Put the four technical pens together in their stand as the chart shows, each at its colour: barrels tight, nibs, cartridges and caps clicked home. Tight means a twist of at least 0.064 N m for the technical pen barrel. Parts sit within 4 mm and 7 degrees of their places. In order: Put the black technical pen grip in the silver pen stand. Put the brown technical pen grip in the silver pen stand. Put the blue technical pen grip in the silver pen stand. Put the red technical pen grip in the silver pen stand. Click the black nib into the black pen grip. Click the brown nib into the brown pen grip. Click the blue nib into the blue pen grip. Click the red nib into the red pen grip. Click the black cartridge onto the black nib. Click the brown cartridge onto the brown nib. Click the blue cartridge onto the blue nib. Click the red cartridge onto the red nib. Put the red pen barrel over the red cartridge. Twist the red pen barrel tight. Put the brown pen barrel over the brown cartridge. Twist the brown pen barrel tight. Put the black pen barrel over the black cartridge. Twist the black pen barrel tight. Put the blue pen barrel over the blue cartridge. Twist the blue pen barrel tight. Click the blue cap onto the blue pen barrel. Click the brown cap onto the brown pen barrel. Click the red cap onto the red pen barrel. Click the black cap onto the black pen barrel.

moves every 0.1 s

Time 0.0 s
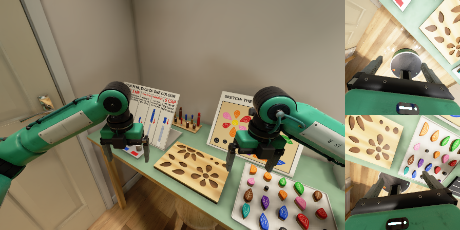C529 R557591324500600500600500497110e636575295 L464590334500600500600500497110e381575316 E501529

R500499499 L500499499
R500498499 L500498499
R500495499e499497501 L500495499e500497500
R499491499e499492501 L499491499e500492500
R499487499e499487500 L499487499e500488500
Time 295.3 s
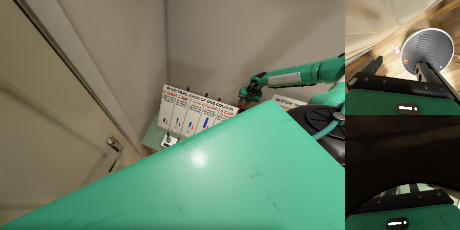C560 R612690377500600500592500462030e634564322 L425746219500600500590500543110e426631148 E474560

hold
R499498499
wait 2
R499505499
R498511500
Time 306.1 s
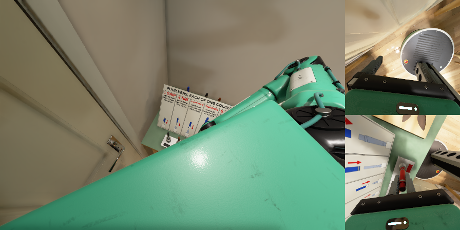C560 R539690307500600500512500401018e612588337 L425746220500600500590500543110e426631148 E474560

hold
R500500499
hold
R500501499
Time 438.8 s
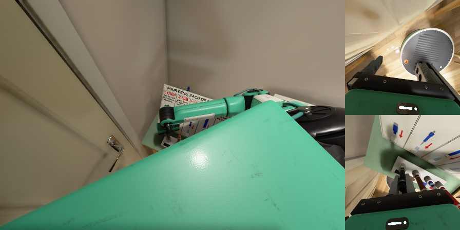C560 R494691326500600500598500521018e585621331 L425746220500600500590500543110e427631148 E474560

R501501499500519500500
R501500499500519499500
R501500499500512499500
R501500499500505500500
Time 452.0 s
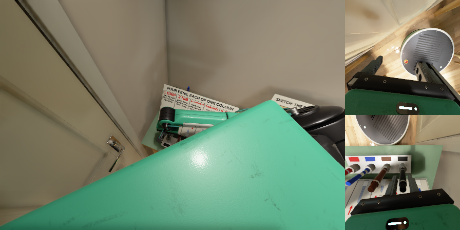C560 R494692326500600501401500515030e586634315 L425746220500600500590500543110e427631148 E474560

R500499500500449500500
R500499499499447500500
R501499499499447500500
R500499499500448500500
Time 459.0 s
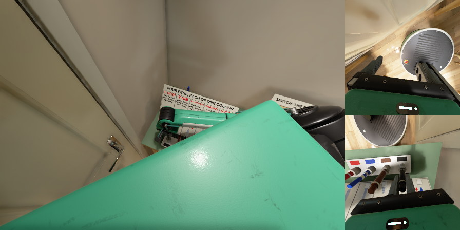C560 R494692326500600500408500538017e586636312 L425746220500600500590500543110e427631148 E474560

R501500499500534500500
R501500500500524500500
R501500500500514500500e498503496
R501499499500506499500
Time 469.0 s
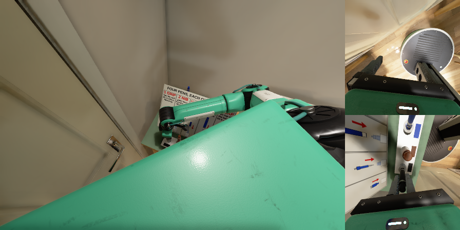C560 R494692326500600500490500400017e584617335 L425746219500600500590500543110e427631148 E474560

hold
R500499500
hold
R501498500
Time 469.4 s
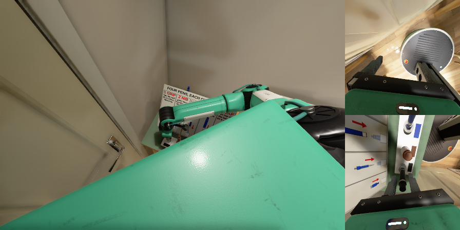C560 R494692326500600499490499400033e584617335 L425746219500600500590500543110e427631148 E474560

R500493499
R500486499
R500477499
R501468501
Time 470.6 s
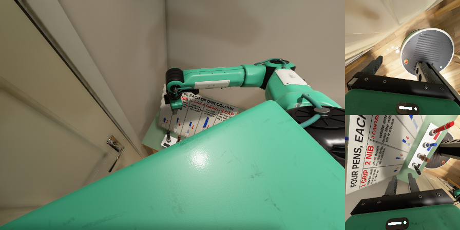C560 R502656346500600500520500402031e595595345 L425746219500600500590500543110e427631148 E474560

R514476535500482499500
R513479535500482499500
R512482534500482499500
R512485534501481500500
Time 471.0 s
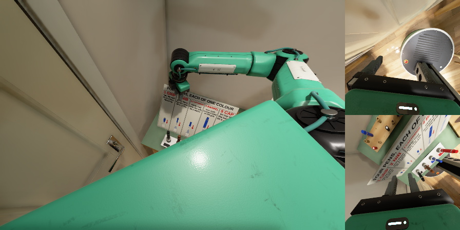C560 R508646363502600500548499412031e599586347 L425745219500600500590500543110e427631148 E474560

R513489534501481500500
R514493535501482499500
R514496537501482498500
R515499539502482498500
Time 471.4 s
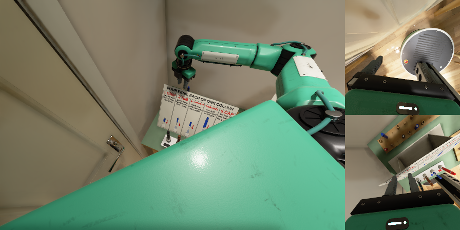C560 R514643378502600501570499428031e600582348 L425745219500600500590500543110e427631148 E474560

R517504542502482499500
R519509545502482499500
R519515546502483499500
R518521545503485499500
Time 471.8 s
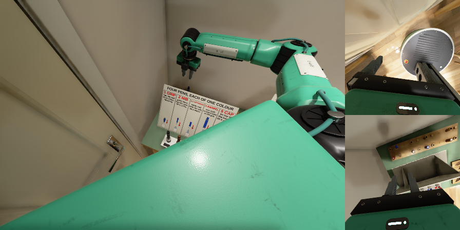C560 R521647397503600504586499449031e600581348 L425745219500600500590500543110e427631148 E474560

R516529540503488499500
R514537534502490499500
R511544526
R508548519501498500500
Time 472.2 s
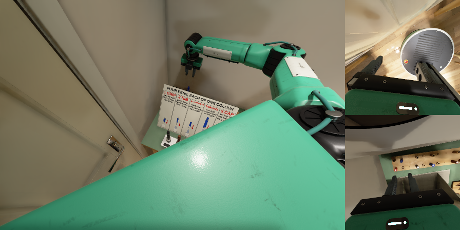C560 R527662412504600506592499461031e594585349 L425745219500600500590500543110e427631147 E474560

R506551513
R503549509
R501543504
R500533501
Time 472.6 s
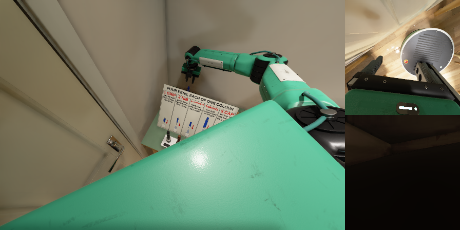C560 R529682417503600506592499461031e587594349 L425745219500600500590500543110e427631147 E474560

R499523499
R499514498
R500509497
R500505498
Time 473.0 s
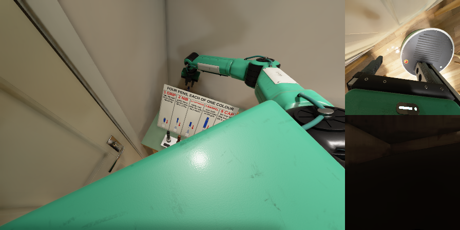C560 R529689417504600507592499461031e584597349 L425745219500600500590500543110e427631147 E474560

hold
hold
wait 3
R500504498
R499509498
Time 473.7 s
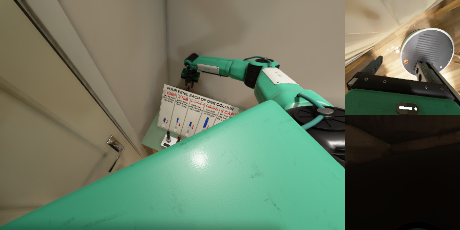C560 R529691417503600507592500461031e583598349 L425745219500600500590500543110e427631147 E474560

R498515498500499500500
R498518498
R499519498
R501517498
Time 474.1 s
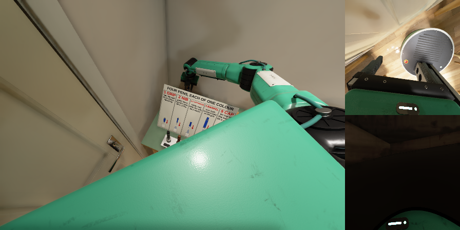C560 R529699416503600507593499462031e579601348 L425745219500600500590500543110e427631147 E474560

R500514498
R500511498
R500507499
R499504499
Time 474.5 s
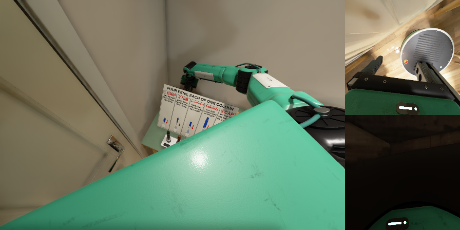C560 R529704416503600507593500462031e576604347 L425745219500600500590500543110e427631147 E474560

hold
R500500499
R501499499500500500469
hold
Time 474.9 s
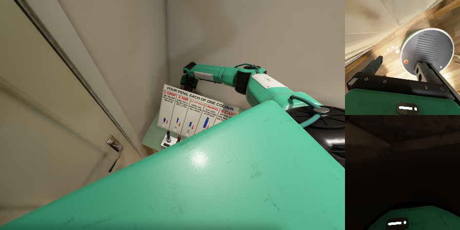C560 R529705416503600507593500462018e576604347 L425745219500600500590500543110e427631147 E474560

hold
hold
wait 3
R500495499
R500491499
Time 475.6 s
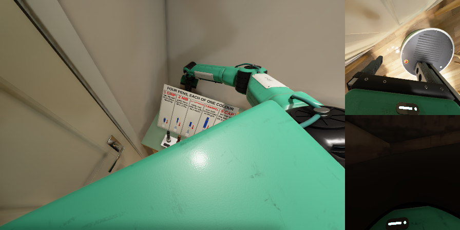C560 R529704416503600507593500462018e576604347 L425745219500600500590500543110e427631147 E474560

R500484499
R500478498
R500468498
R500460498500499500500
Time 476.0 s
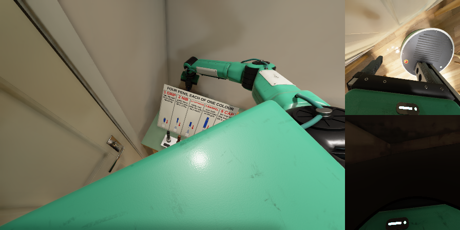C560 R529693416503600507593500462018e582600348 L425745219500600500590500543110e427631147 E474560

R499452495500497500500
R499447490500495500500
R498444488500495500500
R498444487499494500500
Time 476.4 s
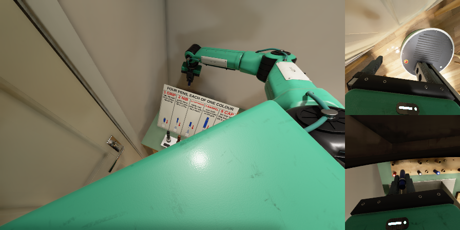C560 R528671413503600508595500468018e592590349 L425745219500600500590500543110e427631147 E474560

R498446486499493500500
R499447485499492500500
R499449480499491500500
R498450475499489500500
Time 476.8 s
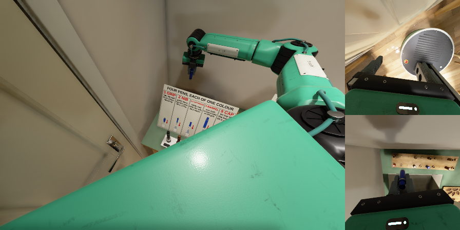C560 R528650406502600508598500480018e600581348 L425745219500600500590500543110e427631147 E474560

R499455468500486500500
R500460462500483500500
R500468456499481500500
R500476454499481500500
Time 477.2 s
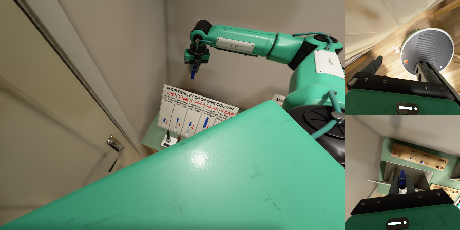C560 R527635390500600508600500505018e610574344 L425745219500600500590500543110e426631148 E474560

R500484454499481500500
R500491455499481499500
R500497455499480499500
R501503456500480500500
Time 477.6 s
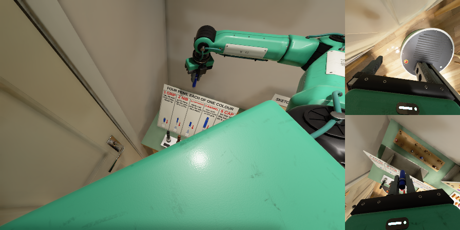C560 R528631374499600508596499529018e616571340 L425745219500600500590500543110e426631148 E474560

R501509456500480501500e513496490
R502515456499481500500
R501519457499481500500
R502522457499481500500
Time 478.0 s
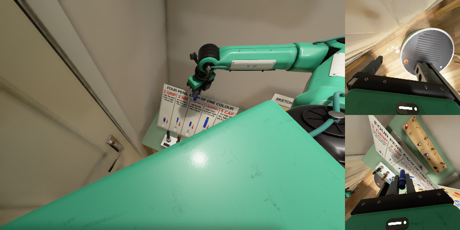C560 R528638354496600507582500558018e621570336 L425745219500600500590500543110e426631148 E474560

R502524458500480500500
R501525459500480500500
R500525460500481500500
R499525460500481500500
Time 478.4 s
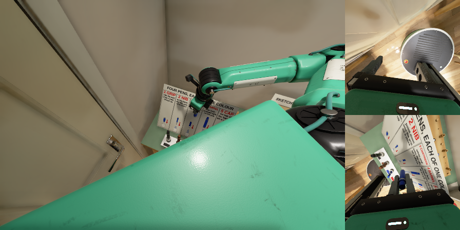C560 R529649337494600505562499578018e623574333 L425745220500600500590500543110e426631148 E474560

R496524460500481500500
R494523460500481500500
R493521462500481500500
R492520463500481500500
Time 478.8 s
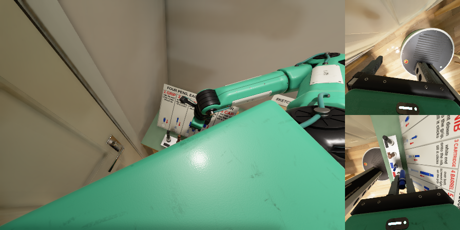C560 R526659321493600504538499593018e619581334 L425745220500600500590500543110e426631148 E474560

R493520470500484500500
R495519477500488500500
R497518486500492500500
R499516492500496500500
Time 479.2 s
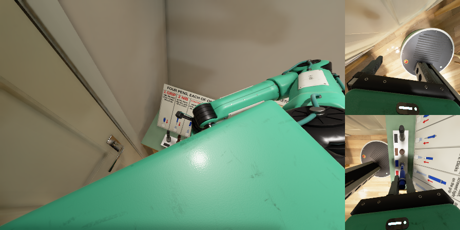C560 R524667313493600502522499597018e615588335 L425745220500600500590500543110e426631148 E474560

R500511497
R500505498500499500500
R500502499
hold
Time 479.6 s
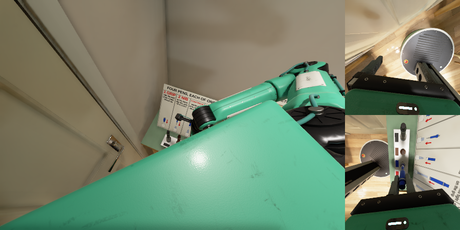C560 R524670313493600502521499598018e614590335 L425745220500600500590500543110e426631148 E474560

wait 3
R499499499
R498500499
R498502499500500499500
R499504499
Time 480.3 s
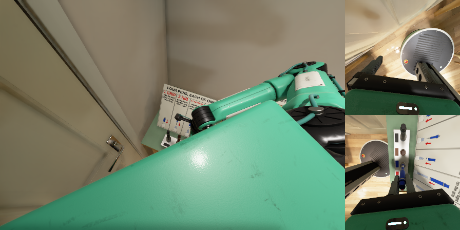C560 R523670313493600502521499598018e613591335 L425745220500600500590500543110e426631148 E474560

R500505499
R500505499
R500505499
R500504499
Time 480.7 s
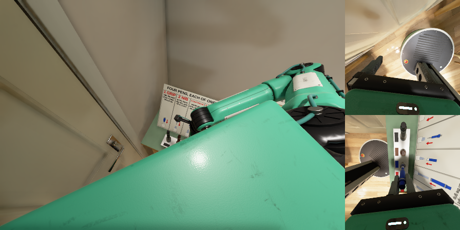C560 R523672313494600502521499598018e613592335 L425745220500600500590500543110e426631148 E474560

R500502499
R500502499
R500502499
R500503499
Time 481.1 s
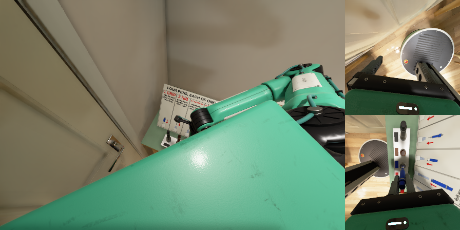C560 R523674313494600502521499598018e613592335 L425745220500600500590500543110e426631148 E474560

R500504499
R500505499
R500505499
R500506499e498499501
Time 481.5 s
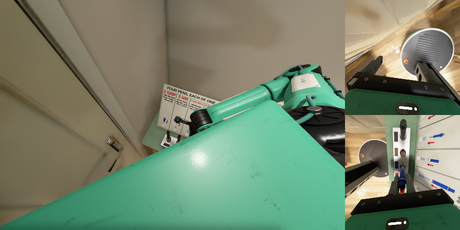C560 R523676313493600502521499598018e612593335 L425745220500600500590500543110e426631148 E474560

R501506499
R500505499
R500505499
R500505499
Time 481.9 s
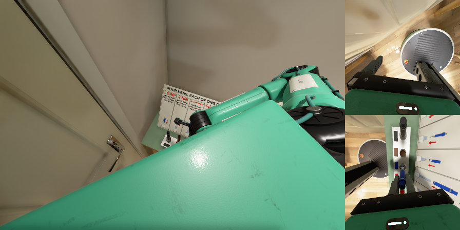C560 R523680313493600502521499598018e611594335 L425746220500600500590500543110e427631148 E474560

R501505499
R500505499
R500505499
R500505499
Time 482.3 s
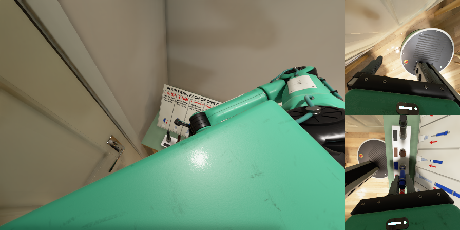C560 R523682313494600502521499598018e611595335 L425746220500600500590500543110e427631148 E474560

R500505499
R500505499
R500505499
R500505499
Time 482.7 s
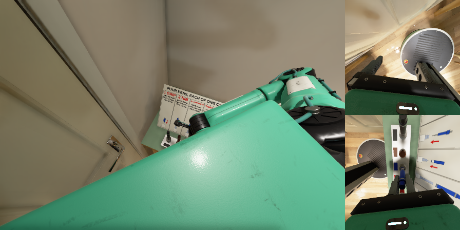C560 R523685313493600502521499598018e610596334 L425746220500600500590500543110e427631148 E474560

R500505498
R500505498
R500505498
R500505499
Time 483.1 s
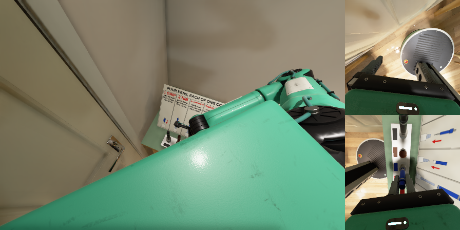C560 R523687313494600502521499598018e610597334 L425746220500600500590500543110e427631148 E474560

R501505499
R501505499
R500504499
R500502499
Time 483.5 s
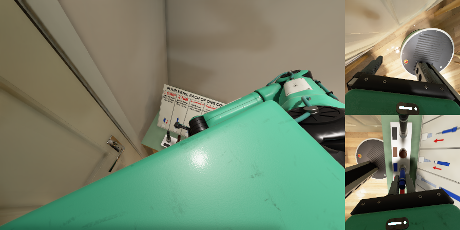C560 R523689313493600502521499598018e609598334 L425746220500600500590500543110e426631148 E474560

R501502499
R501502499
R500499499
hold
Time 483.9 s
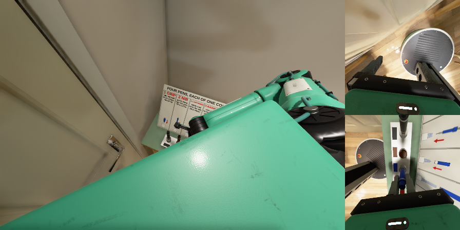C560 R523690313493600502521499598018e609599334 L425746220500600500590500543110e427631148 E474560

hold
hold
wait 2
R501499499500502500500
R501500499500508500500
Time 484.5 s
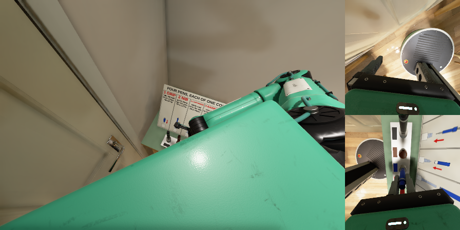C560 R523689313493600502522499597018e609599334 L425746220500600500590500543110e427631148 E474560

R501500499500515500500
R501500498500519500500
R501501498500520500500
R500500498501519500500
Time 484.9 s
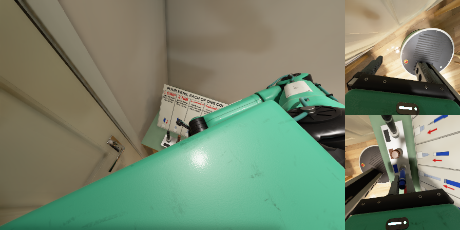C560 R524690313494600503546500589018e610601332 L425746220500600500590500543110e427631148 E474560

R499499499501519500500
R499499499500520500500
R499500500500520500500
R500501499500519500500
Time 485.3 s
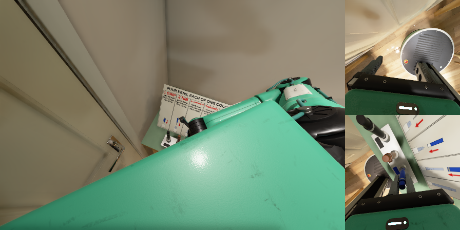C560 R523690313496600505567499575018e611603330 L425746220500600500590500543110e427631148 E474560

R500500499501519500500
R500500499501519500500
R500500500500519500500
R501501499500519500500
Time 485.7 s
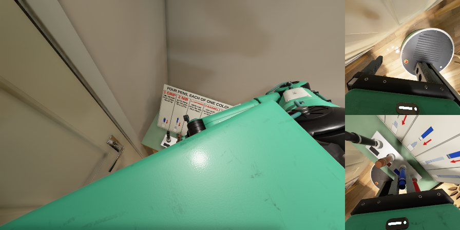C560 R523690313498600507586499550018e611606328 L425746220500600500590500543110e426631148 E474560

R501501499500520500500
R501500498501519500500
R500500498501519500500
R500500498501519500500
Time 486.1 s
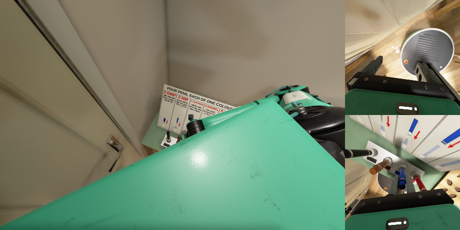C560 R523691313500600508597498524018e611608325 L425746220500600500590500543110e426631148 E474560

R500500499500520500500
R499500498500520500500
R499501498500519500500
R499501498500519501500
